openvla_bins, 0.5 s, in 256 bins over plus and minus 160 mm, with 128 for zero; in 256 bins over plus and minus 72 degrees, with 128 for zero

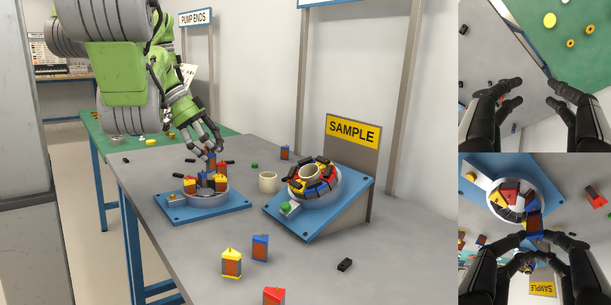R -39 -3 856, 56 83 9, 29 -29 91, 22, tips 18 -19 147, 18 19 147, -18 6 142, -18 -6 143. L -207 -225 1300, 14 95 28, 19 -30 93, 40, tips 18 28 147, 18 -28 147, -18 -28 146, -18 28 147. Base. Camera 1263, -1 -95 -31

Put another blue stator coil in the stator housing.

129 138 131 128 128 127 14 128 127 129 128 128 128 128 128 128 128 128 128 128 128 128 128 128 128 81 128 128 128 128 128 128 128 128 128 128 128 128 128 128 128
